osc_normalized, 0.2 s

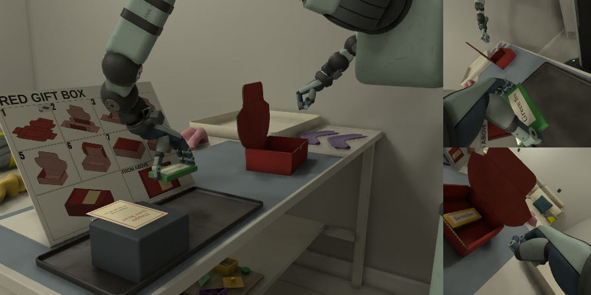R 507 -295 923, -7 16 -98, 85 52 3, 0, tips 29 55 86, 17 35 53, 4 34 54, -8 32 49. L 384 358 877, -18 -7 -98, -21 98 -3, 81, tips 12 14 101, 18 -94 101, 3 -94 102, -10 -95 100. Base. Camera -275 858 1123, 70 -68 -23, -70 -72 1

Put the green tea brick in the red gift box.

[0.000, -0.004, -0.001, 0.000, 0.000, 0.000, 1.00, 0.000, 0.000, 0.000, 0.000, 0.000, 0.000, 0.000, 0.000, 0.000, 0.000, 0.000, 0.000, -0.043, -0.348, 0.065, 0.002, -0.004, 0.029, -1.00, 0.000, 0.000, 0.000, 0.000, 0.000, 0.000, 0.000, 0.000, 0.000, 0.000, 0.000, 0.000, 0.000, 0.000, 0.000]
